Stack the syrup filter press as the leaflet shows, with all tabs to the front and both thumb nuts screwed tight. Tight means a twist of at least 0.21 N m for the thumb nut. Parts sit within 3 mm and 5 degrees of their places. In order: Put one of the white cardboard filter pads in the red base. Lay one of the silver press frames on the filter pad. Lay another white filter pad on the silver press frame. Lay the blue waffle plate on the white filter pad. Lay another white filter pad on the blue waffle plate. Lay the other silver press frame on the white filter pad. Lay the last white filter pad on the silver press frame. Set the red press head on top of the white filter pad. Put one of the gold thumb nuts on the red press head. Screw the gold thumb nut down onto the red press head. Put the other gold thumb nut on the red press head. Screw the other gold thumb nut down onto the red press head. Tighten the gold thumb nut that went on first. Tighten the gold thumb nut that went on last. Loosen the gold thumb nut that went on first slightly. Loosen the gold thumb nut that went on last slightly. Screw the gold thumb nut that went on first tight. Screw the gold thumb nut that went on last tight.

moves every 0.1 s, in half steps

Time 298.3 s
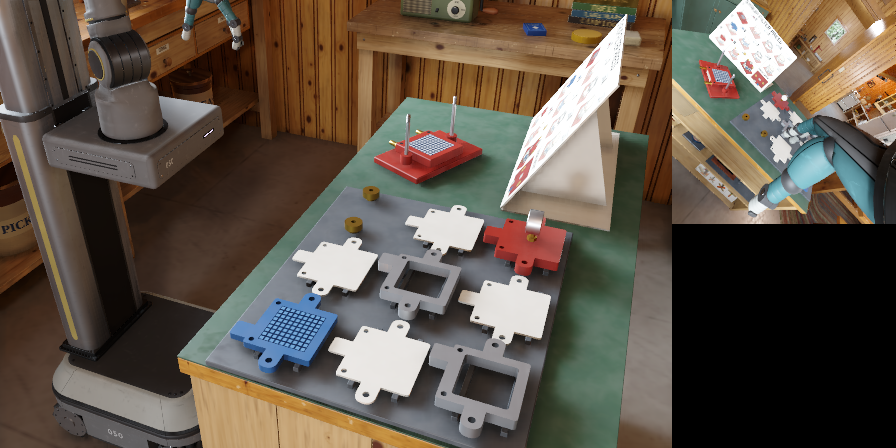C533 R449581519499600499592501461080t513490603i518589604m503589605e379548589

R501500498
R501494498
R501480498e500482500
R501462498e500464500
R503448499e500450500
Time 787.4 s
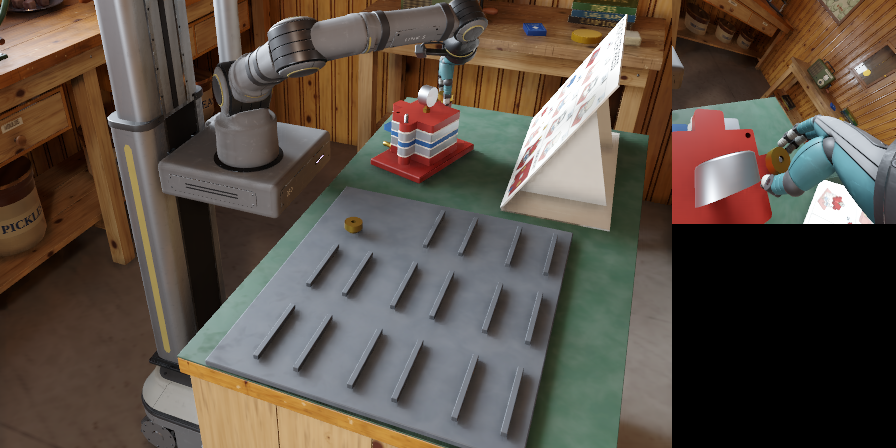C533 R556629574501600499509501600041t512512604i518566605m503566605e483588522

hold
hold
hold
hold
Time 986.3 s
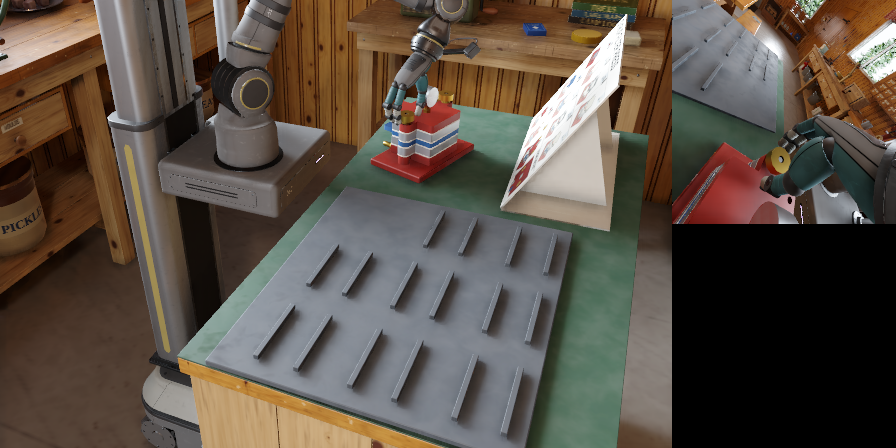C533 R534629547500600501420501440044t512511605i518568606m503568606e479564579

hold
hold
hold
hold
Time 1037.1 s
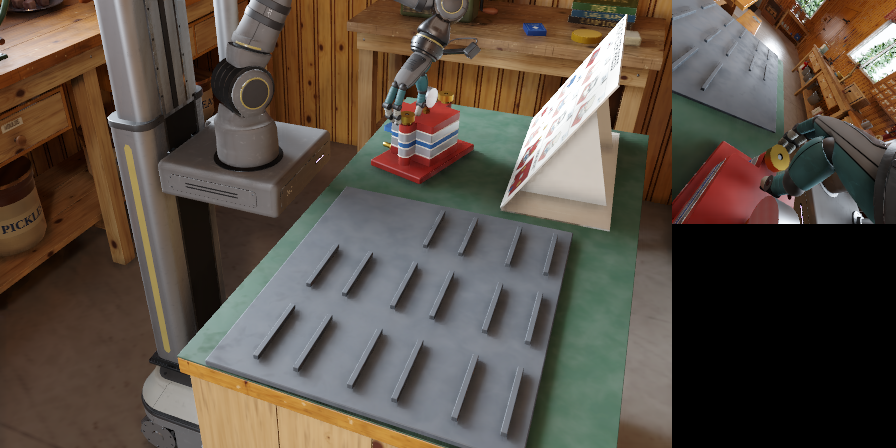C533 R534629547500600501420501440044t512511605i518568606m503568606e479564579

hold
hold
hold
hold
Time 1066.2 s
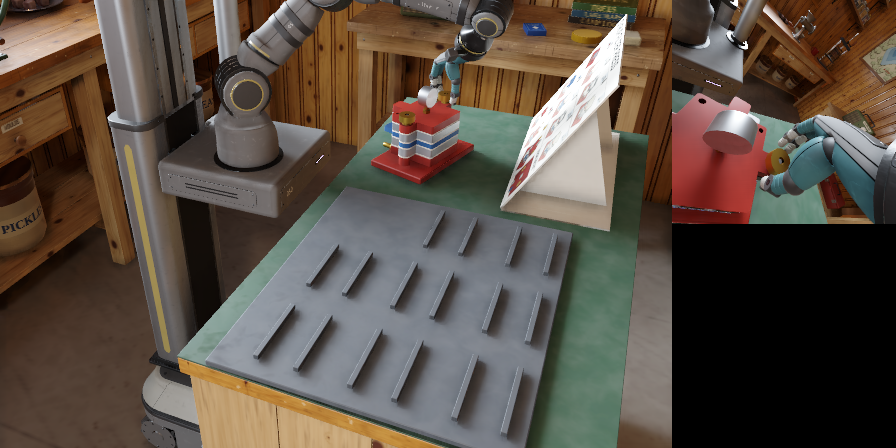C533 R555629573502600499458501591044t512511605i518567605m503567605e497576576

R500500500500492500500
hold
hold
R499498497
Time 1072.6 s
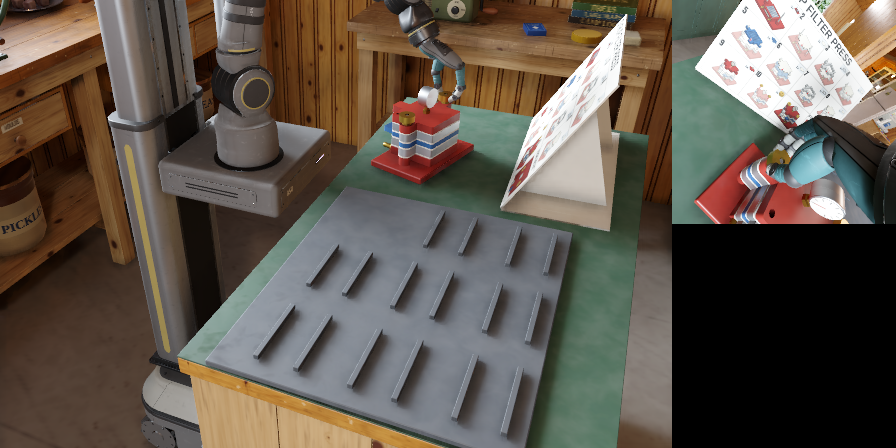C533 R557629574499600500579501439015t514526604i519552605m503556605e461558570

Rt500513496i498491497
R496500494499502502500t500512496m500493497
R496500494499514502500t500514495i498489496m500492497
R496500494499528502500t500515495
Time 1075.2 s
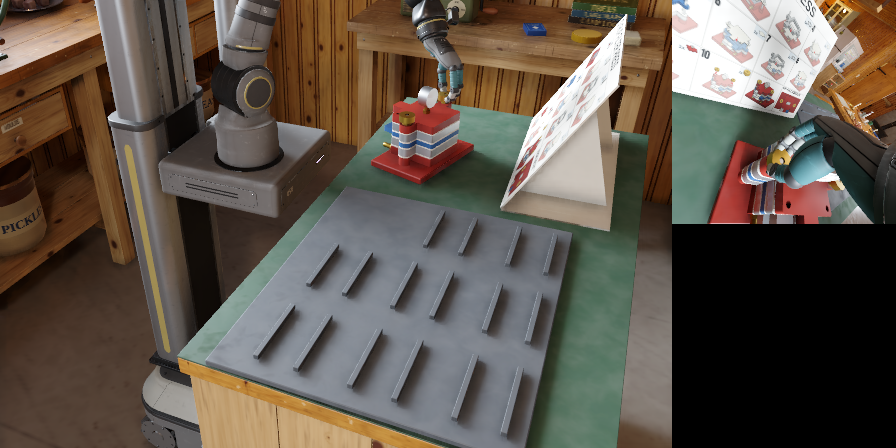C533 R558629573499600501538501408015t514526604i519552605m504556605e470561579

Rt500518493i498487495
R493500495499510502500
R493500495499524502500
R493500495499536502500t500516494i498487495
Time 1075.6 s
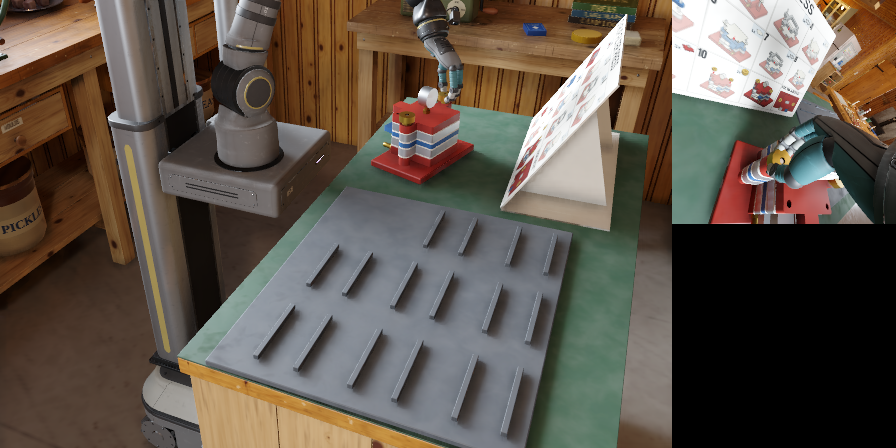C533 R558629573499600501534501406015t514527604i519552605m504556605e471561580

R493500495499542502500i498488496
R492500494499538502500t502516495
hold
R489498495t505517495
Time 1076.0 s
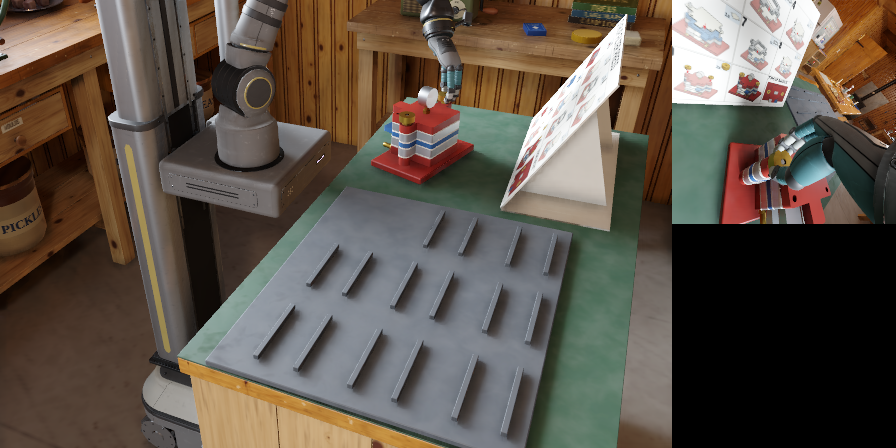C533 R558629573500600501515501401015t510526604i519551605m504556606e475563583

Rt507517494i498491496
Rt507516495
Rt507515496i498492497
hold
Rt508516495i498491497
hold
Rt504508498i499496498m499495498
Rt499500500i500500499m500500501
Rt500499500i500501500m500501500
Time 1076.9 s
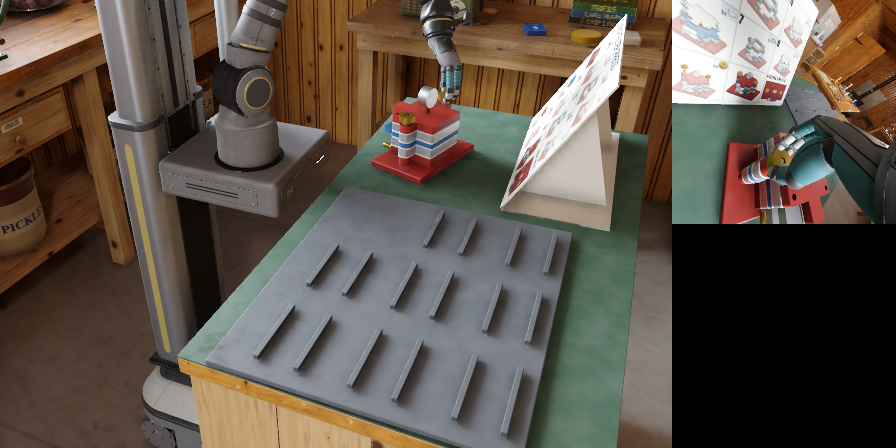C533 R558629573499600501514501401018t511524604i520553605m504558606e475563583

Rt500498500i500501500m500501500
Rt500498500i499501500m500502499
R495500498t499497500i499502500m500503500
Rt500491500i499510500m500508500
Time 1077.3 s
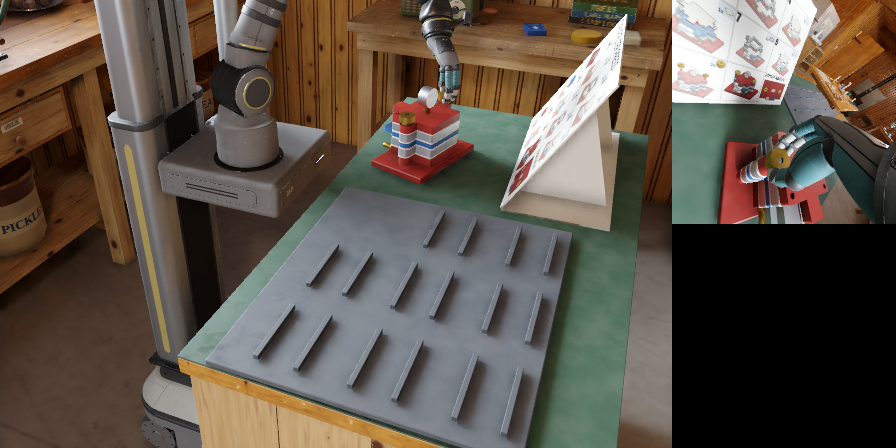C533 R557629573499600501513501401024t511522604i520557606m504560606e475563583

Rt501489500i498514499m500509500
Ri498514499m499506499
Rt502495500i499506500
Ri499500500
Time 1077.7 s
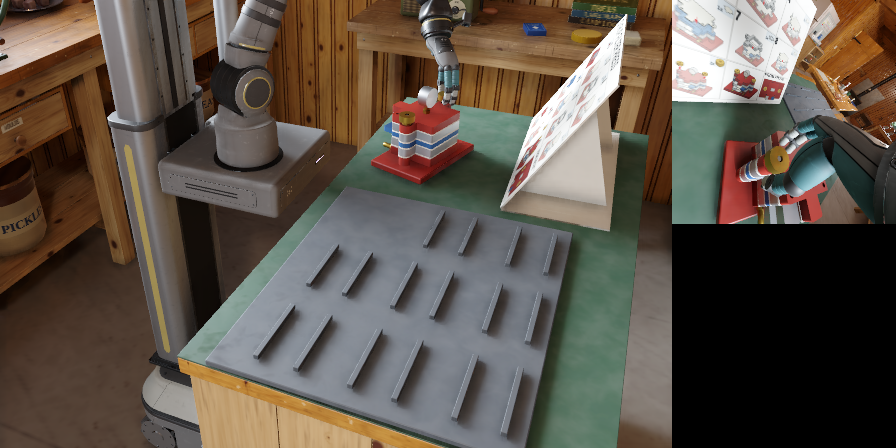C533 R557629573499600501513501401044t512512604i518570605m503568605e475563583

Rt501499500i500497500
Ri500498500
hold
hold
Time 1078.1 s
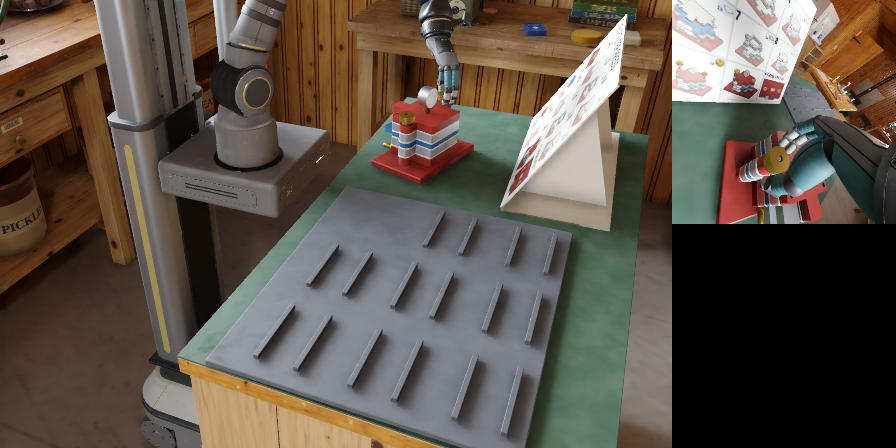C533 R557629573499600501513501401044t513511604i518568605m503568605e475563583

hold
hold
R501500498
hold
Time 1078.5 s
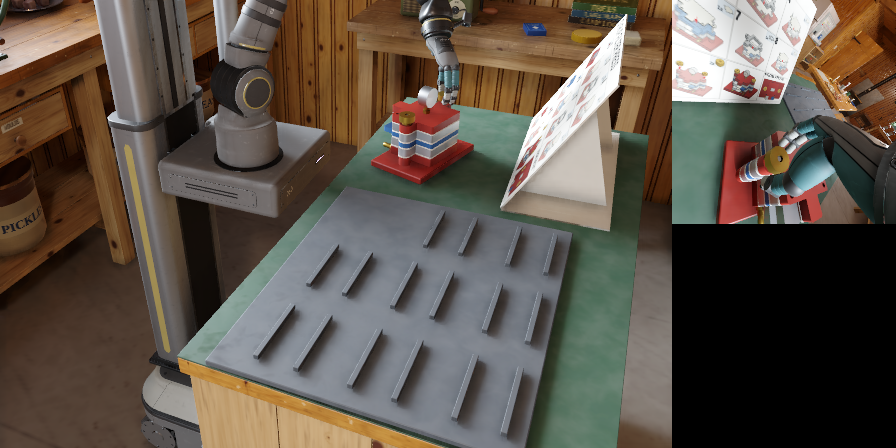C533 R557629573499600501513501401044t513511604i518568605m503568605e475564583

hold
hold
hold
hold
hold
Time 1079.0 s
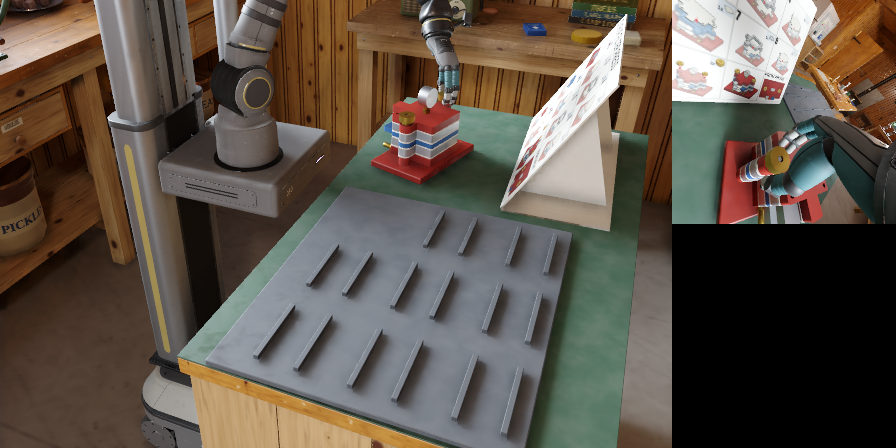C533 R557629573499600501513501401044t513511604i518568605m503568605e475564583

hold
hold
hold
hold
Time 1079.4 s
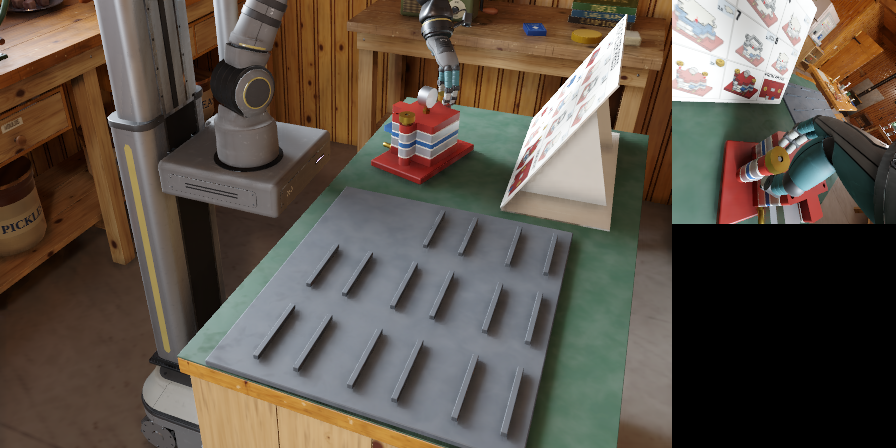C533 R557629573499600501513501401044t513511604i518568605m503568605e475564583

hold
hold
hold
hold
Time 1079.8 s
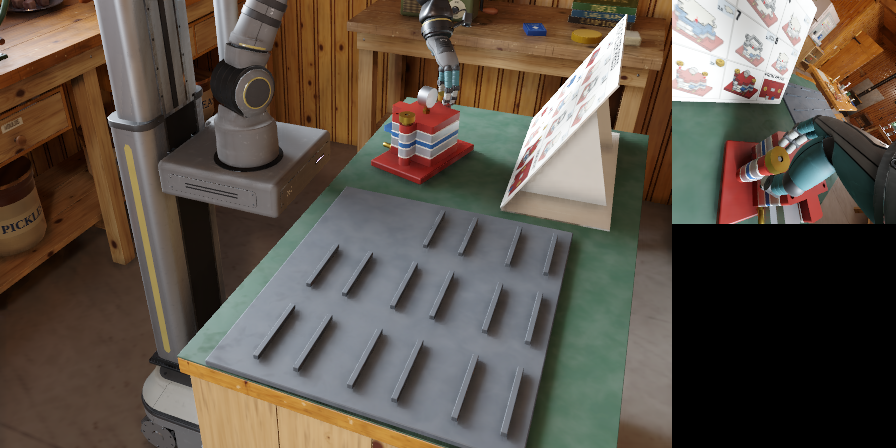C533 R557629573499600501513501401044t513511604i518568605m503568605e475564583

hold
hold
hold
hold
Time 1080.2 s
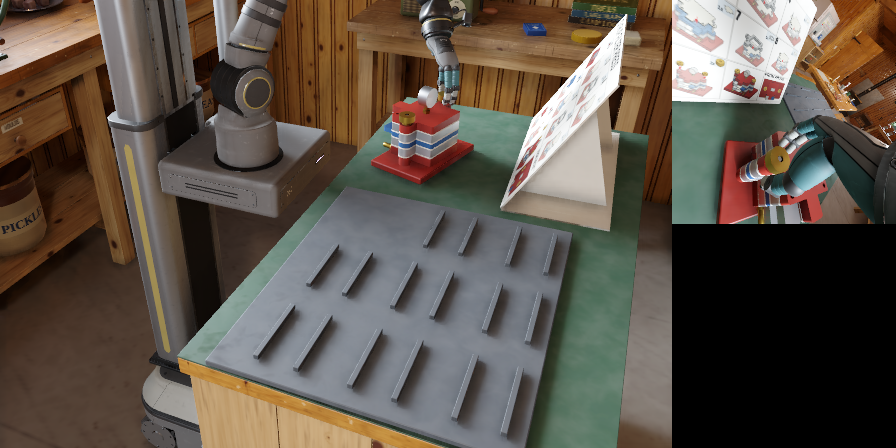C533 R557629573499600501513501401044t513511604i518568605m503568605e475564583

hold
hold
hold
hold
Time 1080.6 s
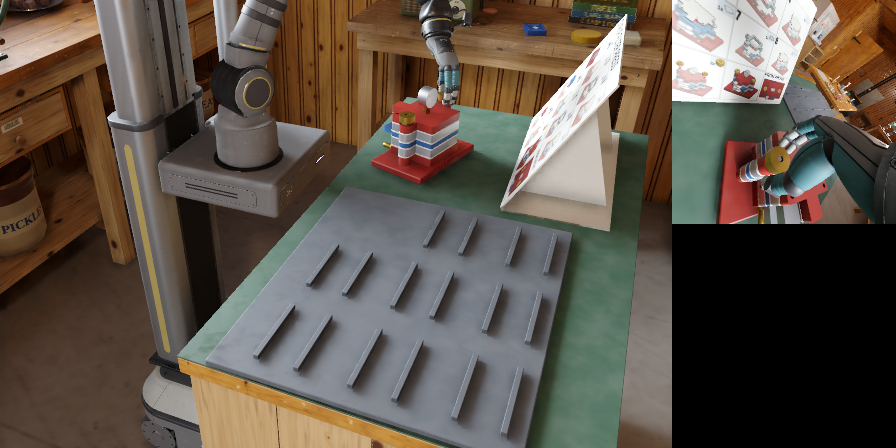C533 R557629573499600501513501401044t513511604i518568605m503568605e475564583

hold
hold
hold
hold
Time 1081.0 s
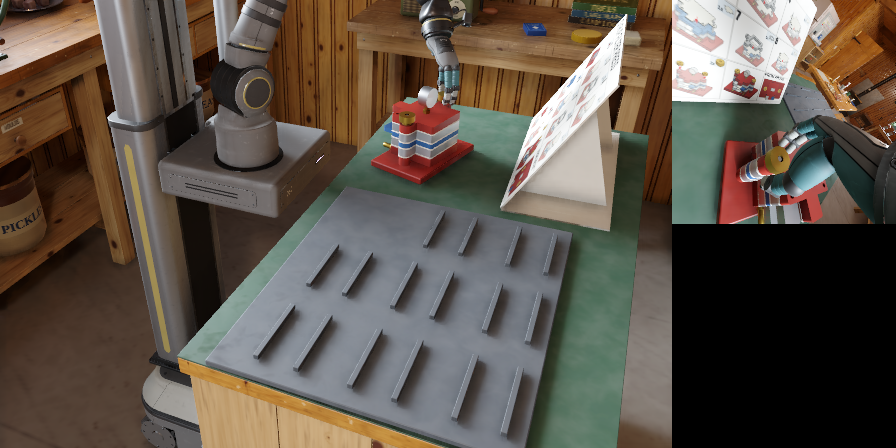C533 R557629573499600501513501401044t513511604i518568605m503568605e475564583

hold
hold
hold
hold
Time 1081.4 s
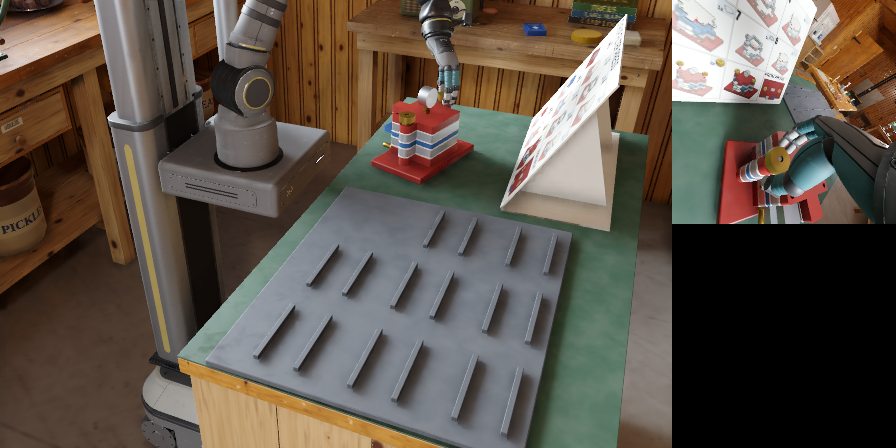C533 R557629573499600501513501401044t513511604i518568605m503568605e475564583

hold
hold
hold
hold
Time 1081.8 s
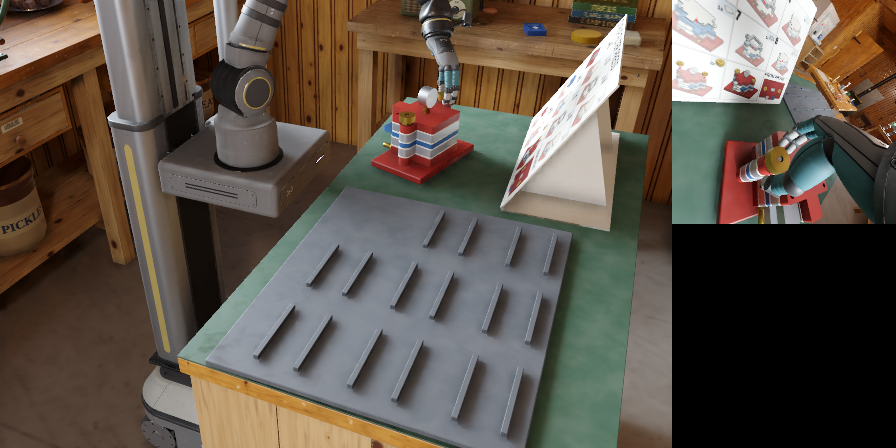C533 R557629573499600501513501401044t513511604i518568605m503568605e475564583

hold
hold
hold
hold
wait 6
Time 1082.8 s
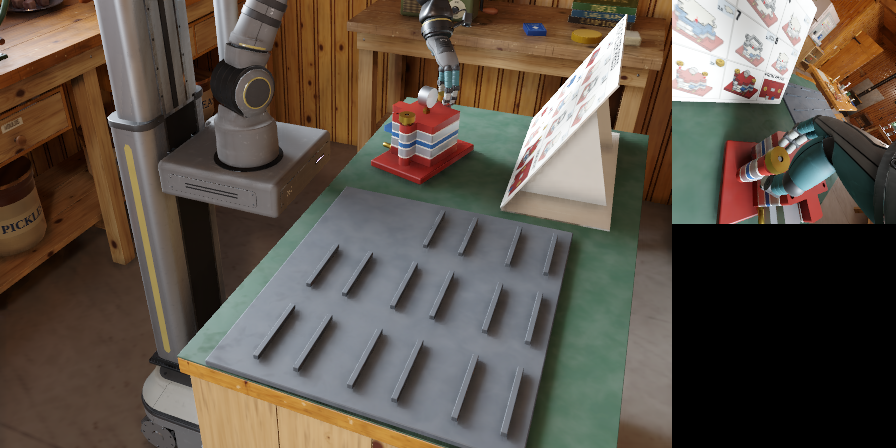C533 R557629573499600501513501401044t513511604i518568605m503568605e475564583

hold
hold
hold
hold
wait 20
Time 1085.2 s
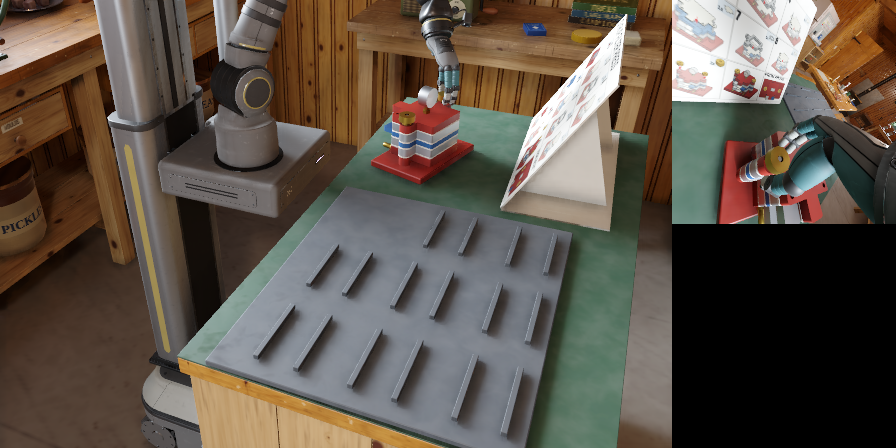C533 R557629573499600501513501401044t513511604i518568605m503568605e475564583

hold
hold
hold
hold
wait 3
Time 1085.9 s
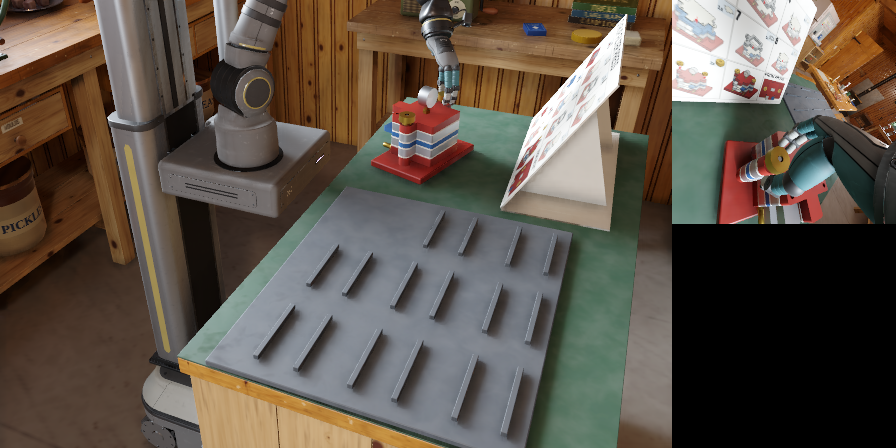C533 R557629573499600501513501401044t513511604i518568605m503568605e475564583

hold
hold
hold
hold
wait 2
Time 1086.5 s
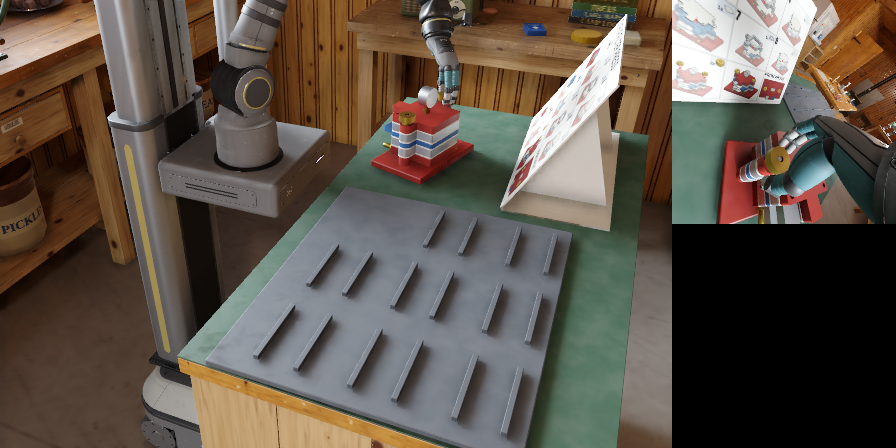C533 R557629573499600501513501401044t513511604i518568605m503568605e475564583

hold
hold
hold
hold
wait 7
